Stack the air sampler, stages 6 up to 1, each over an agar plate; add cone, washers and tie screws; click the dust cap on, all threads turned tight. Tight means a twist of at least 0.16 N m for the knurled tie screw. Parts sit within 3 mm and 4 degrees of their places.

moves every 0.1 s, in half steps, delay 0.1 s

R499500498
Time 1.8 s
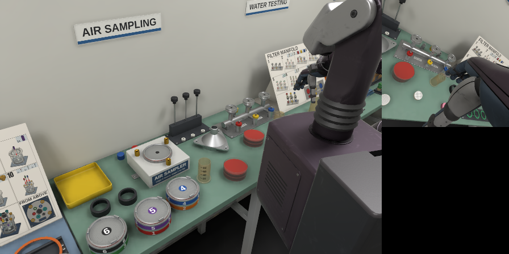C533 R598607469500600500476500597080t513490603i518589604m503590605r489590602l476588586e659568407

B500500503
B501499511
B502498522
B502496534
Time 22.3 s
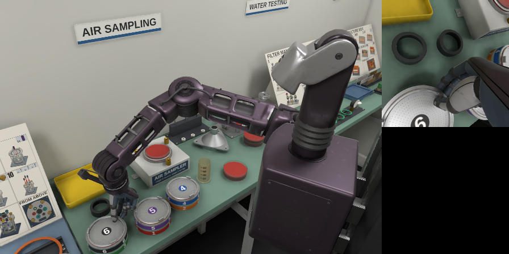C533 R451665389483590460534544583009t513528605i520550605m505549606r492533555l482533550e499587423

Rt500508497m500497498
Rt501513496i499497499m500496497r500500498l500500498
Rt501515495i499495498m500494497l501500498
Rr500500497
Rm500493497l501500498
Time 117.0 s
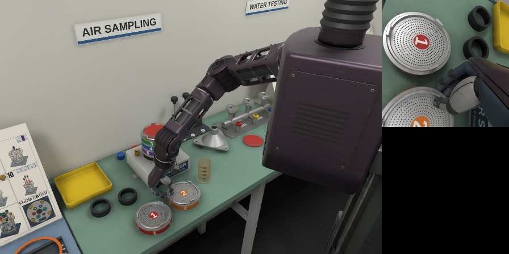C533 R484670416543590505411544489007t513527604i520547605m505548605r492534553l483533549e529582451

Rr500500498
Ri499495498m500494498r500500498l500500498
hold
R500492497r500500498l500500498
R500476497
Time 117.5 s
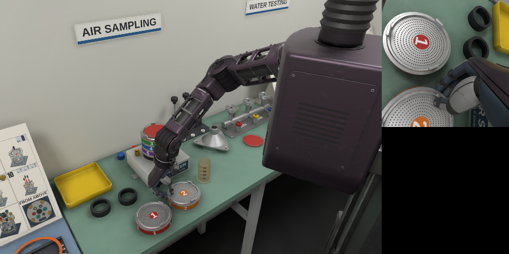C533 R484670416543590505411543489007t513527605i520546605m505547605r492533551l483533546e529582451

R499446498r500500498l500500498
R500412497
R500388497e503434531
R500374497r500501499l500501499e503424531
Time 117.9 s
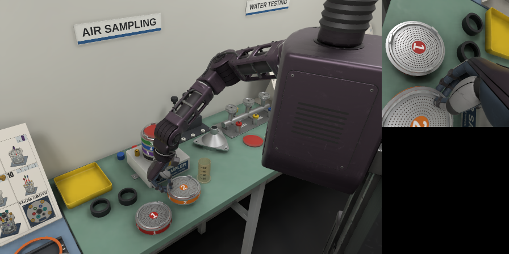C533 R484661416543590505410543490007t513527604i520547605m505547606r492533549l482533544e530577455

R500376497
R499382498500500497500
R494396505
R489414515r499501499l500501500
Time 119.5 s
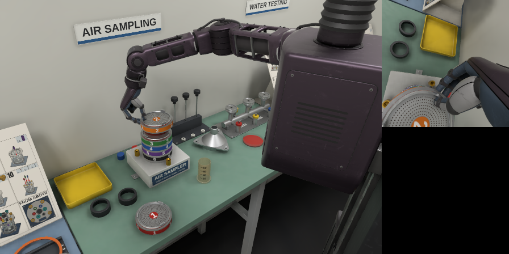C533 R460624454544590504411544489007t513528604i520547605m505548606r491535547l482535543e526558458

hold
R502498496
hold
R500500497
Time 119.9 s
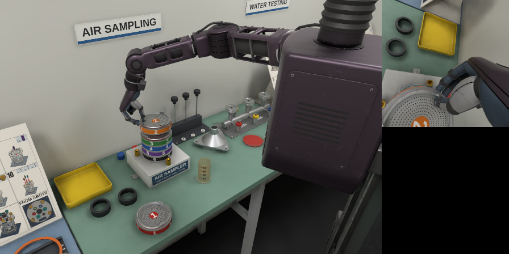C533 R460626455544590505411544489007t513528604i520547605m505548606r491535547l482535543e526559457

R500512497500500503500
R500522497500500506500
R503528497
R503524497
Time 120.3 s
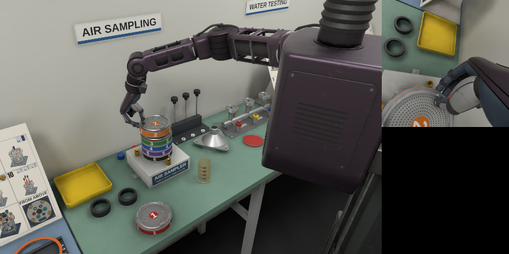C533 R459629455541591505410542489007t513528604i520547605m505548606r491535547l482535543e526560457

R500514497
Rt502513496m499493497r500501499
hold
hold
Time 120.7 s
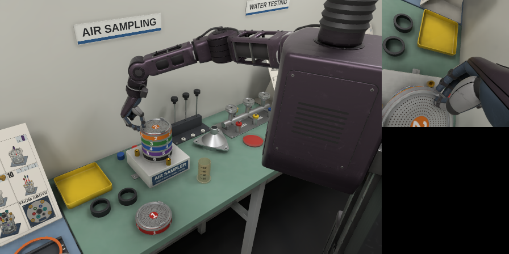C533 R460632455541591505410541489006t513527604i520547605m505547606r491535547l482535543e526562457

Rt502512496i499496499m500495497
R502502496t501505499i499498500m500498499
R502500496t500499500i500501500m500501500
R502496499t500497500i500502500m500503500
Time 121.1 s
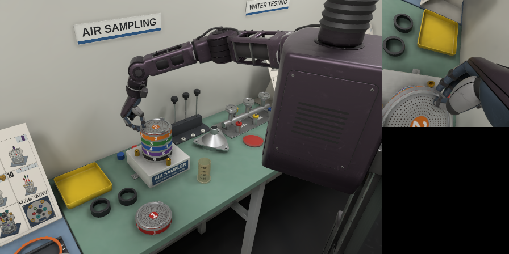C533 R460632455541591505410541489007t513527605i520547606m505547605r491536547l482535543e526562457

R502486499t500496499i500505499m500505500e500486503
R502476499t500494500i500509500m500509500r500500502l500499502
R500468497t500496500m500507500r500499503l500499503
R502466496t500499500r500498506l501498503
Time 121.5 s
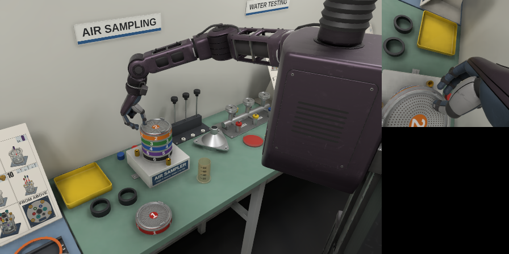C533 R460629455541591505410542489019t513522604i520554605m505554605r491536548l482534544e526560457

R500476497i500501500r500500504l501499504
R500488497t500501500r500500502
Rr500500502
Rl500500502
Rr500500502
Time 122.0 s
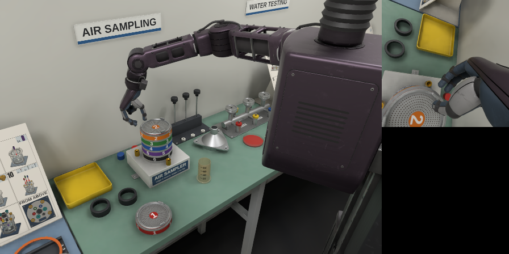C533 R460625455541591505410542489022t513522604i520556605m505557605r492534553l482533549e527558458

Rt500498500i500503500
Rt500486502i500517500m501509501r500500505l500500501
Rt498469499i500536495m500527499r499507525l501499512
Rt500456489i498542489m499541492r497536541l497517534
Rt500463485i497534486m498542485r495570529l493552533
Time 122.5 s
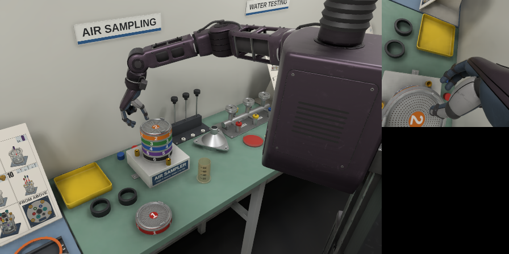C533 R460625455541591505410542489049t512508606i520574605m505567606r491534563l482532553e527558458

Rt500476486i498520488r499567509l491571507
Rt501490492i499510493m499514492r500540493l494556486
Rt501496496m500505497r502514493l499525482
Rr501506496l500507492
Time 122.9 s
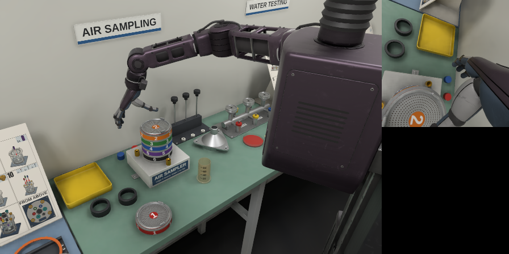C533 R460625455541591505410542489080t512471591i518609591m503608592r489605592l474598578e527558458

R502486499501504502500t500505505i500488509m500488509r500490508l503491509
R502464499500512503500t500511509m500488509r500490509l502492509
R508442501500522506500t500511508i500487509m500488509r500488508l502491509
R517430504501528507500t500508505i500495504m500495504l501495504
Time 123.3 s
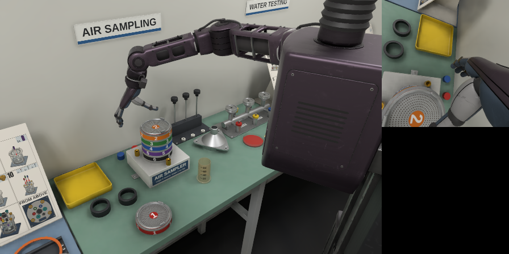C533 R460623456541591503409541492080t513474594i518602597m503602598r490601596l476598578e527557459

R533440511501530507500t500505502i500496502m500496502r500496502
R550460518501528507500t500504502i500497501r500499501
R570490527501532507500t500498499i500496502m500497501e581482539
R590518534502540509500t500494497i500500501m500499501
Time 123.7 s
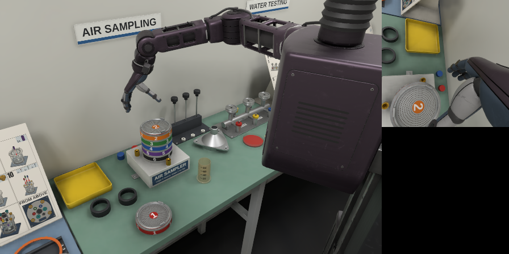C533 R465612458536593496407536510080t513483600i518594601m504595602r490595599l477593582e537551464

R606538541501546510500t499500500i500502499m500501500
R617548544503552510500t500505501i500499500m500499500
R623552545505554512500t500503501i500499500m500500499
R622552543506554510500i500498501m500499500
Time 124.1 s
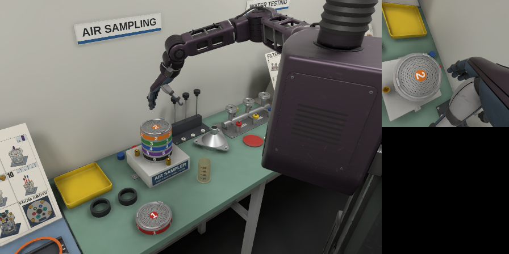C533 R484618465527595488412530538080t512483600i518594601m504595603r490595599l477593582e558551471

R622554543506554510500t500503501i500497501m500499500
R620554544508554509500t500500501i500501500m500501501
R620554544509554508500t500502501i500501500m500501500
R620552544511554506500t500499500i500502499
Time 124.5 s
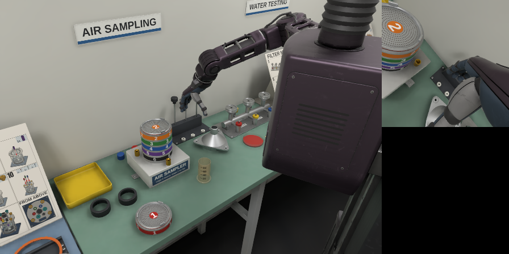C533 R508629474515598485430521569080t513485600i517592602m504594603r490595599l477593582e581555471

R622552543511554506500
R622554543512556505500
R620554544512556505500
R619554543513554502500
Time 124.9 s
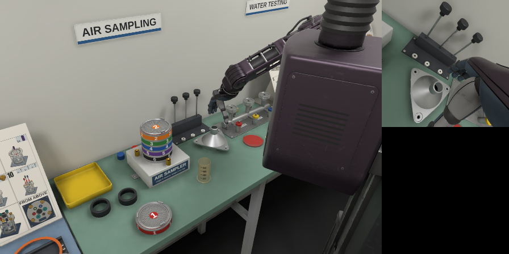C533 R532639483505599488459513590080t513485601i518594601m504595602r490595599l477593582e596556467

R617554544513554502500
R617556544514554501500
R605558539513552500500
R587564531511548498500e474518509
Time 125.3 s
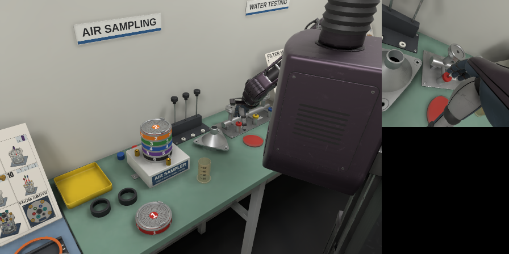C533 R555650492500600496494504600080t513484601i518594601m504595602r490595599l477593582e602555465

R557564520510538499500
R528556511507524499500
R510542502504514499500
hold
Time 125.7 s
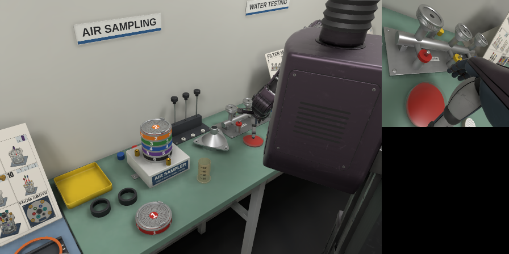C533 R568662498500600502521498598080t513484601i518594601m504595602r490595599l477593582e596560467

R499504498
hold
hold
hold
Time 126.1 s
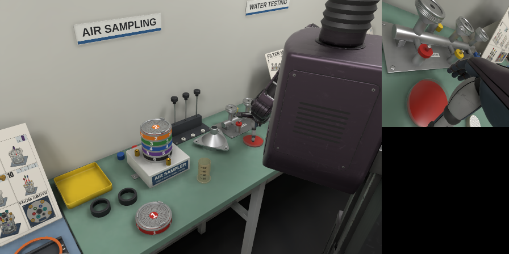C533 R569665498501600503523497597080t513484601i518594601m504595602r490595599l477593582e594562467

hold
R497498500
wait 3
R497522497
R496542495499500498500
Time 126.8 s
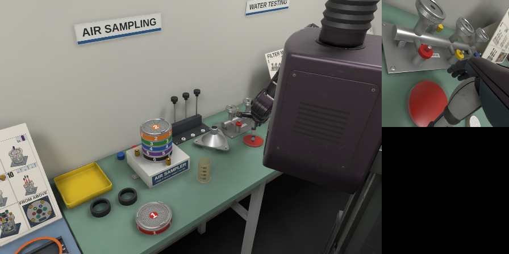C533 R568665498501600503523497597080t513484601i518594601m504595602r490595599l477593582e594562467

R496548495
R496536498
R499520498
hold
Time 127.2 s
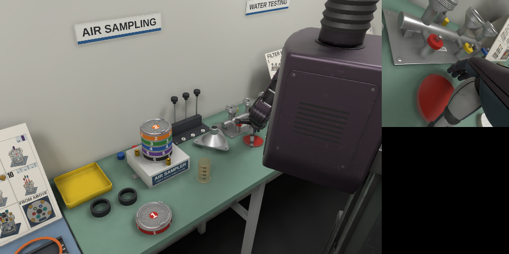C533 R568673498501600502523498597080t513484601i518594601m504595602r490595599l477593582e588568468

hold
Rt500504502i500496503m500494503r500494503l500495504
Rt500512504i500490504m500488503r500488503l500491506
Ri500488503m500488502r500488502l500490506
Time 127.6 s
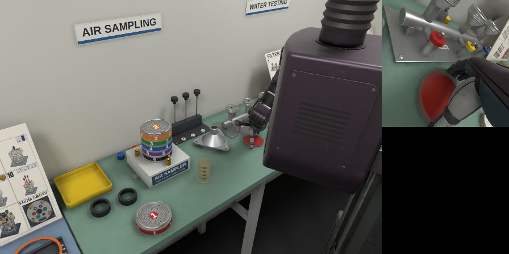C533 R568674497501600502523497597080t513485601i518594602m504594603r490594600l477592583e588569467

Rt500509502i500493502m500494500r500493501l500495503
Rt500499500i500501500m500500501l500498501
Rt500504501i500501501m500499501
Rt500509502i500496502m500497501
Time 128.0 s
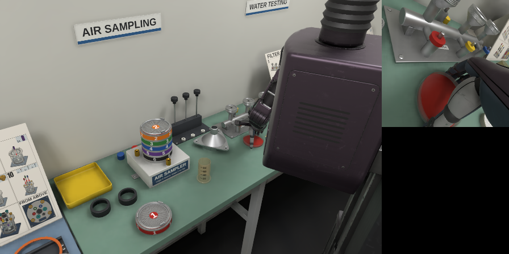C533 R568674497501600502523497597080t513490603i518587605m503587605r490584602l477583588e588569467

Rt500510502
Rt499512503i500490502m500491500l500496502
Rt499514504m500490500l500495502
Rm500491500
R499500498i499494501m500493500
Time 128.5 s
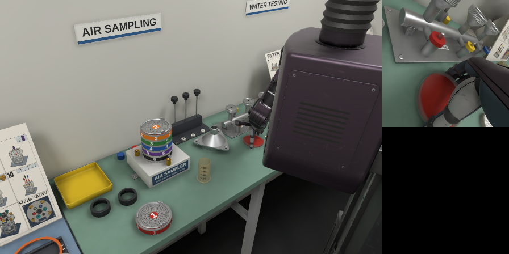C533 R568674498501600502523497597080t513489603i518585605m503585605r490583602l477580590e588569467

hold
hold
R499484498
R499464498500498500500
R490436495500488500500
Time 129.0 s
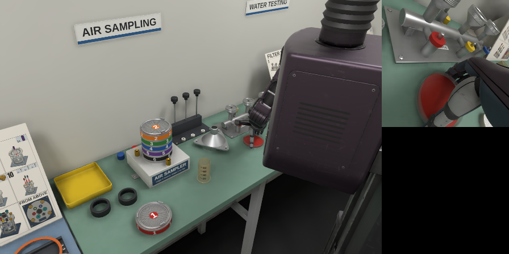C533 R568673497501600502523498597080t513490603i518585605m503586605r490583602l477578591e588568467

R480418489500478500500
R457414481501470502500
R438422471500468500500
R418432463500466500500
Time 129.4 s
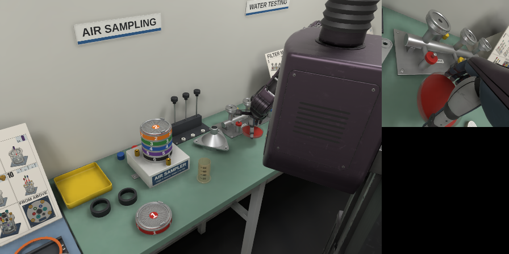C533 R564659496501600502511498599080t513490603i518585605m503586605r490584602l477578591e597559467

R403442457500466500500
R394446454500462500500
R393448452498462501500
R394448451498462501500
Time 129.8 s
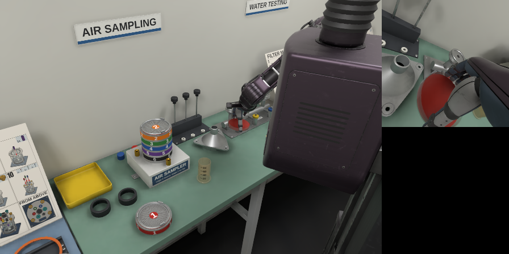C533 R546647488500600503487498599080t513490603i518585605m503586605r490584602l477578591e598557467

R393448452500462500500
R396450452500462500500
R393448452500464500500
R393448452500464500500
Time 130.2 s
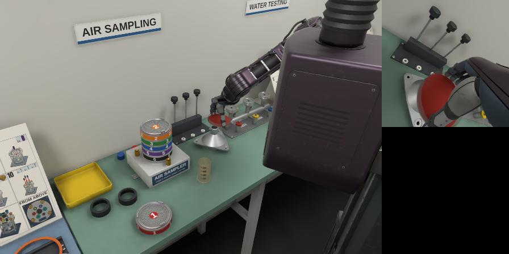C533 R526637479500600502462498593080t513490603i518585605m503586605r490584602l477578591e591558469

R393446452500462500500e437496512
R396448452498462501500e433488511
R394448451498462501500e431486509
R394448451500464500500
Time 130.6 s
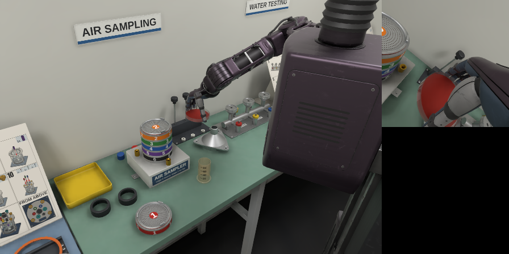C533 R505626470499600502440498580080t513490603i518585605m503586605r490584602l477578591e579557471

R396448452500464500500
R400456454500466500500
R408468458500468503500t499515503i499495501m501492500
R425494465500472503500
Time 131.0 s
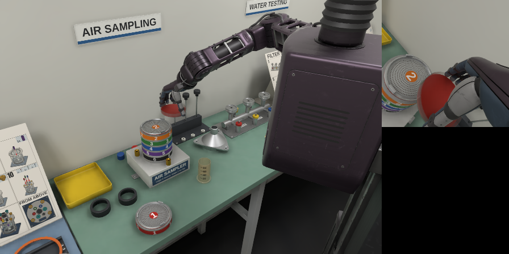C533 R485617461499600501423499563080t513490603i518585605m503586605r490584602l477578591e564555472

R445522473501476502500
R469544482500480500500
R487548490500486500500
R499532496500492500500
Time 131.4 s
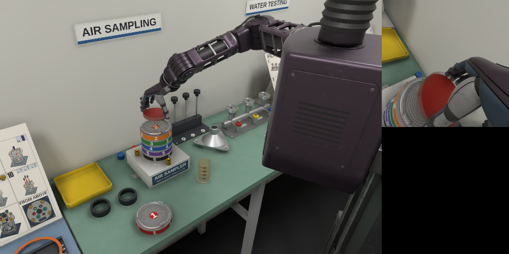C533 R472620456499600501413498549080t513490603i517586605m504586605r490584602l477578591e554557470

hold
hold
hold
hold
